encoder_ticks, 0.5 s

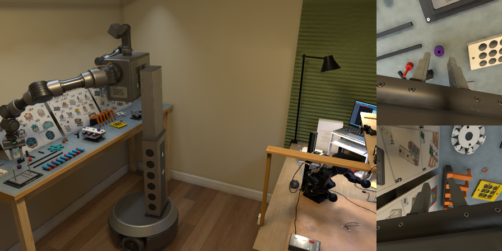R joints 103 52 -119 115 -70 0 57, 456 -369 193, 0 0 -100, -100 -6 0, 34. L joints 84 53 -122 59 -56 15 60, 521 589 71, 0 0 -100, 67 74 0, 34. Torso joints 879. Base. Camera -817 1913 900, 21 -91 -36, -97 -23 0
3224,2644,695,3351,1250,2047,2693,34,3008,2650,657,2720,1412,2219,2729,34,879,0,0,2048

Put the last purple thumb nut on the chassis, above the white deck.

3223,2644,695,3351,1251,2047,2692,34,2993,2643,660,2710,1423,2218,2730,34,879,0,0,2048
